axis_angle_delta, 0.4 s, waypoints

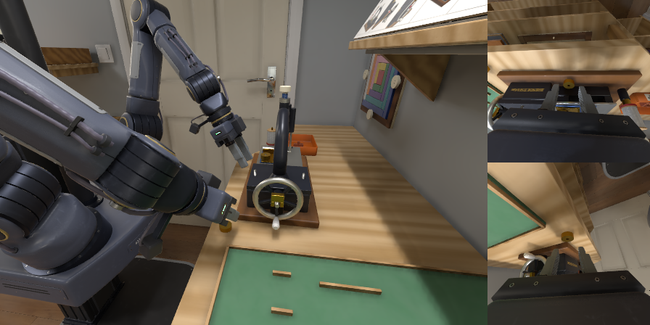R 416 -103 49, 25 63 -73, -93 37 0, 38. L 428 108 67, 50 -7 -86, 14 99 0, 39. Base. Camera 515 -451 335, -15 89 -44, 99 16 -1

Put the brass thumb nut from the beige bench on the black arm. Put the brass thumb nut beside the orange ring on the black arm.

right position: 0.1 0.0 -3.2; rotation: 0.20 0.82 -0.54 0.1
left position: 2.1 -0.3 -3.0
base: 0.0 0.0 0.0
